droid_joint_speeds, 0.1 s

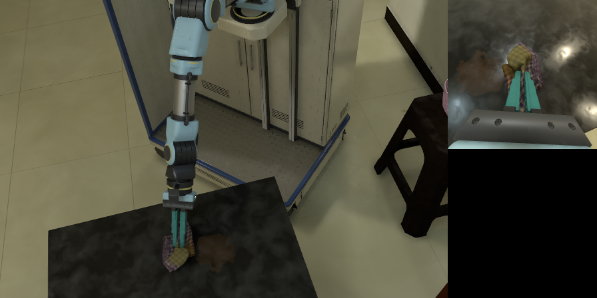R joints 77 60 3 83 128 6 43, 386 -867 769, 27 -59 -76, -91 -42 0, 7. Torso joints 630. Camera 951 -1267 1950, -42 47 -77, 82 56 -10

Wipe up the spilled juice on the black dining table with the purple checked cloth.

[0.00, 0.00, 0.00, 0.00, 0.00, 0.00, 0.00, 0.92, 0.000]
